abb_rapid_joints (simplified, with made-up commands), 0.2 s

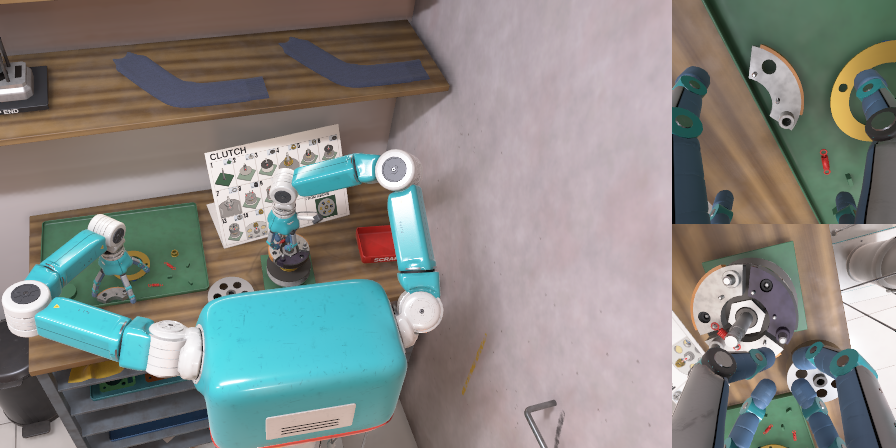R joints 128 32 -109 98 129 -62 -49, 399 -23 209, -1 1 -100, -52 86 1, 22, tips 0 -18 123, 18 0 123, 0 17 123, -18 0 123. L joints 58 82 -63 106 -90 80 61, 429 414 80, -1 0 -100, 91 42 -1, 126, tips 0 71 123, 74 0 123, 0 -73 123, -74 0 123. Torso joints 414. Base. Camera -672 176 1555, 63 -20 -75, -21 -97 9
T_ROB_R: MoveAbsJ [127.8,31.7,-108.9,98.0,129.4,-61.8,-48.6], v10, fine, tool0;
T_ROB_R: g_MoveTo 22.4;
T_ROB_R: Set_thumb [0.0,-18.4,123.4];
T_ROB_R: Set_index [18.0,0.0,122.8];
T_ROB_R: Set_middle [0.0,17.4,122.8];
T_ROB_R: Set_ring [-18.0,0.0,122.8];
T_ROB_L: MoveAbsJ [58.1,82.0,-62.9,105.5,-90.3,79.6,61.3], v10, fine, tool0;
T_ROB_L: g_MoveTo 126.1;
T_ROB_L: Set_thumb [0.0,71.4,123.4];
T_ROB_L: Set_index [73.9,0.0,122.5];
T_ROB_L: Set_middle [0.0,-72.5,123.4];
T_ROB_L: Set_ring [-74.2,0.0,122.8];
Set_torso [414.4];
Set_base [0.0,0.0,0.0];

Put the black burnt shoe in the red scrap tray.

T_ROB_R: MoveAbsJ [127.4,31.5,-109.1,98.2,128.9,-61.2,-48.3], v30, fine, tool0;
T_ROB_R: g_MoveTo 22.6;
T_ROB_R: Set_thumb [0.0,-18.1,123.0];
T_ROB_R: Set_index [18.3,0.0,122.9];
T_ROB_R: Set_middle [0.0,17.7,122.9];
T_ROB_R: Set_ring [-18.3,0.0,122.9];
T_ROB_L: Set_thumb [0.0,70.7,123.0];
T_ROB_L: Set_index [70.7,0.0,122.9];
T_ROB_L: Set_middle [0.0,-70.9,123.3];
T_ROB_L: Set_ring [-71.1,0.0,123.1];
Set_base [-0.1,0.0,0.0];
